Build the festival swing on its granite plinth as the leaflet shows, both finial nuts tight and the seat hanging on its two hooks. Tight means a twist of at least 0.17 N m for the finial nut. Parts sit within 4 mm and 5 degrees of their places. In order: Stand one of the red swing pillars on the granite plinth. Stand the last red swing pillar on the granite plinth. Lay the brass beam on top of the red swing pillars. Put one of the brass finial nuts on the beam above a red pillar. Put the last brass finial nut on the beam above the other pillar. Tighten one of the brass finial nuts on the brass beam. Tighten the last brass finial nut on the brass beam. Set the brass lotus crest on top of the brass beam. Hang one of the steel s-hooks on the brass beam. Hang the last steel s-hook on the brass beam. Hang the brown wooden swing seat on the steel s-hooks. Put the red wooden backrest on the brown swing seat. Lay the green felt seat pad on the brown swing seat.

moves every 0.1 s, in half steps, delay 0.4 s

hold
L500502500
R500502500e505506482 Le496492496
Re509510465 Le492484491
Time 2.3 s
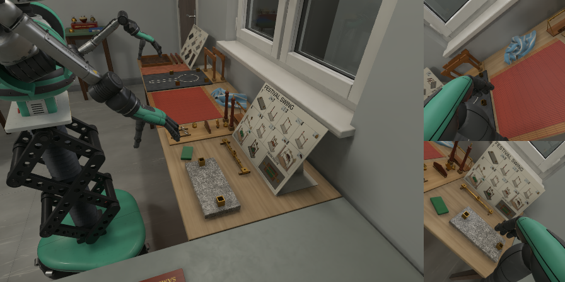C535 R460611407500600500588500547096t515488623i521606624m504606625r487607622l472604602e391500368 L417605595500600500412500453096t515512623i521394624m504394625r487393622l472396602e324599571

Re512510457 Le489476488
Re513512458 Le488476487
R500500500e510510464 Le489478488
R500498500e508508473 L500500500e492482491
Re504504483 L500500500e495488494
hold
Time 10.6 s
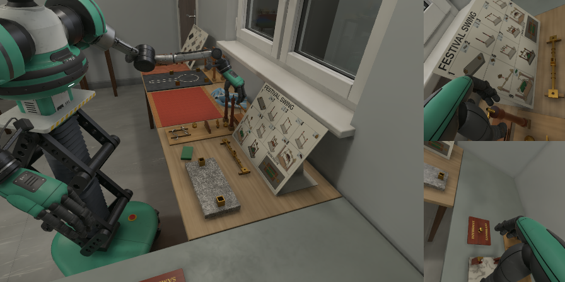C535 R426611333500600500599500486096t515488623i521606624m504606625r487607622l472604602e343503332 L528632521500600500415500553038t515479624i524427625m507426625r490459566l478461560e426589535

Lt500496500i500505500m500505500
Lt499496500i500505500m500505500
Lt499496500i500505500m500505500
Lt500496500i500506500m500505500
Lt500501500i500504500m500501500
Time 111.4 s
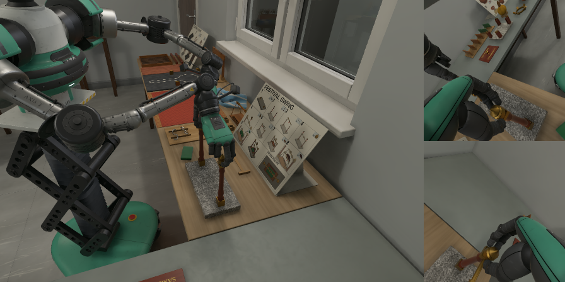C535 R511620396499600500556501417027t515526624i524567626m506567625r490542556l478541551e427581368 L493620448500600501510499600027t515474624i524433626m506433625r490457557l478458551e445557533

R499498499501424499500r500501503l500500502 L499498499500424500500l501501503
R499502499503424500500r500500502l500500502 L499502499500422500500i500501500r500500502
R501500499503422500500r500500502l501499502 L501500499500420500500r500500502
R501498499503414500500 L500500497500412500500l500500502
R501498499500406500500r500500501 L500500500500404500500l500500501
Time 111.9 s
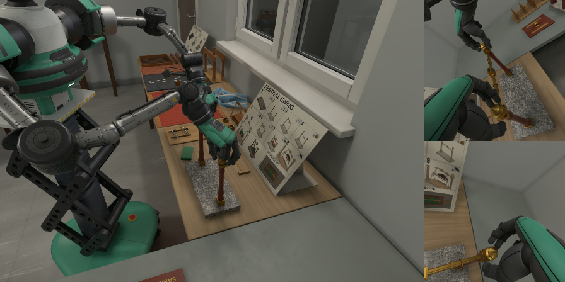C535 R510620395499600499597500476033t515523624i524571626m506571625r490541564l478540558e418580351 L493620448499600500442499581033t515477624i524429626m506429625r490460564l478460556e441551540

R503498497501402499500 L501500499501400499500
R502498496503402500500 L501500499503400500500
R503496497503404500500 L501500499503402500500e533520421
R503496500503410500500 L500500500503408500500
R501498501503426500500 L497500500503426500500
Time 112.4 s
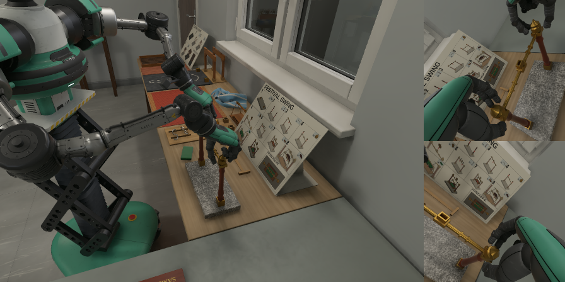C535 R510620395499600498584502555033t515523624i524571626m506571625r490540566l479539560e416577345 L493620447499600499401500513033t515477624i524430626m506429625r490460566l479461559e445557533

R500498503501446499500 L496500501501446501500
R499498501500470500500 L497500503501468501500
R499498501500488500500 L497500500
L499500499501498501500
hold
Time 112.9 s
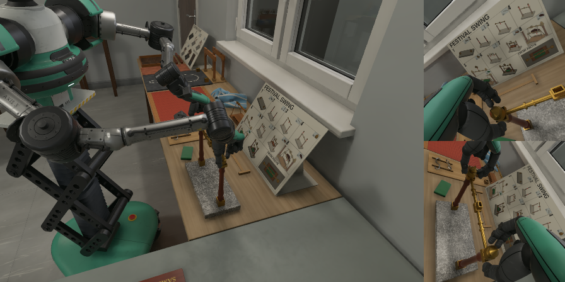C535 R511620395500600500526500597033t515523624i524571626m506571625r490540566l479539560e426571356 L493620447501600499418500443033t515477624i524430626m506429625r490460566l479461559e450562516

Rt500502500i500497500m500498500 Lt500498500i500503500m500502500
Rt500505500i500493500m500495500 Lt500495500i500506500m500505500
R500500500499502501500t500505500m500495500 L500500500500502500500t500495500i500507500
R500500500499504501500t500505500i500494500m500495500 L500500500500504500500t500495500m501505500
R500500500500506500500t500502500i500498500m500498500 L500500500500506500500t500496500m501505500
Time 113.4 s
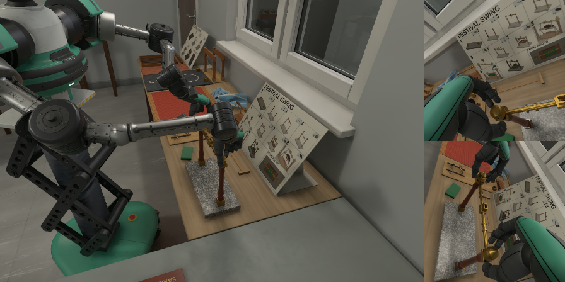C535 R511620395500600500521500598032t515524624i524570626m506571625r490540566l479539560e427571358 L493620447500600499421500438032t515477624i524430626m506429625r490460566l479461559e451563514

R499500499500510500500t500505499i499495499m500497499r500500499 L499498501500510500500t500495499i499504499m500502499
R499500499500514500500t501513496i499492497m500494497r500500497l500500498 L499498501500514500500t501488496i499508497m499505497r500500497l500500498e501490510
R500500500500528500500l501500497 L500498500500526500500t501481493i498511496m499507496l501500497
R500498500500546500500i499494498r500500497 L500498500500546500500t501482494r500500497
R497498500499568499500t502512496i498494498m499494498r500500497l501500497e460512447 L500498503500568500500i498511497r500500497l501499497
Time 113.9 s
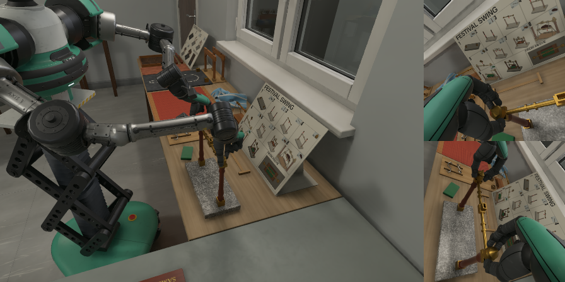C535 R511620395500600500524500597020t515529625i524563626m506565626r490540566l479539560e427571357 L493620447500600499419499441020t515471625i524436626m507436625r490460566l479461559e451563514

R496498501499586499500r500500497 L497498503500586500500
R497498503500596500500t503514496i498492498m499493498r500500497l500500498 L497498503500596500500r500500497l500500498e470474574
R499498501501598499500t503516495i499491497m500492497r500500497l500500498 L497498503500598500500i498511496r500499497l500500498
R500498503501598499500t503519494i499490497m500492497l500500498 L500498503499598501500
R500500503500596500500t503518494r500501498l500501498 L500498503499598501500m500505498r500499497l500499498
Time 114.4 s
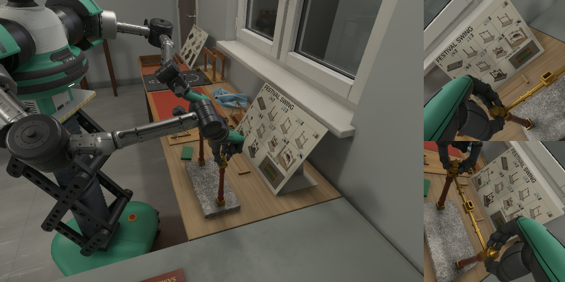C535 R511620395499600499569501572017t514531624i524562625m506564624r490540561l479539555e418575346 L493620447499600500401499489016t516469624i524438625m506438624r490460561l479460555e447559527

R501498501500590500500m500492497 L500498503497590500500e488470525
R500498500500582500500t503517495r500501498l500501499 L501500501497580500500
R500498500499578501500 L503498500497576500500t500483494m501506498r500499499l500499499
R500498500499576501500t503516495i498491497r499501499l500501499 L501498501499574501500
R501498501499574501500t503514496i498492498m500493498 L501498501499572501500
